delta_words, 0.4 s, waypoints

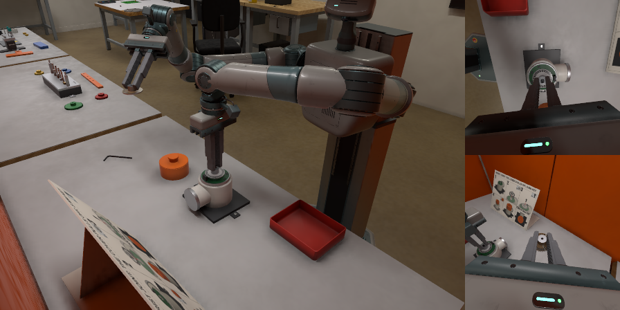R -289 337 937, -25 56 -79, -95 0 30, 22. L -50 532 816, -1 100 0, -68 -1 -73, 16. Base. Camera 665, 0 52 85, 100 0 0

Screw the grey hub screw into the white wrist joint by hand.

R near 1 cw 1 close 22 L up 1 cw 21 close 16 B500500500
